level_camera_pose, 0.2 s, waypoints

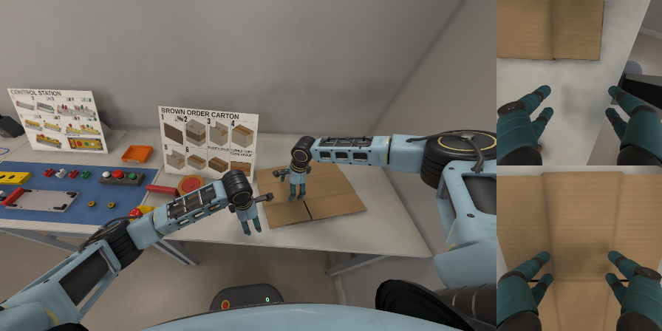R 177 590 372, -1 100 -1, -19 1 98, 81, tips 19 -49 131, 19 48 131, -19 49 131, -19 -49 131. L 8 576 238, 17 98 4, 22 0 -98, 81, tips 19 49 131, 19 -48 131, -19 -48 131, -19 49 131. Base. Head -6 50. Camera 1484, 0 77 64, 100 0 0
R544647343499600499481501598081t500500500i500500500m500500500r500500500 L502644310517598504522500402081t500500500i500500500m500500500r500500500 B500500500 E500500

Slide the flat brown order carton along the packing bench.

R541653343500600500482500598081 L502644310518598504522500403081i500499499m500499499
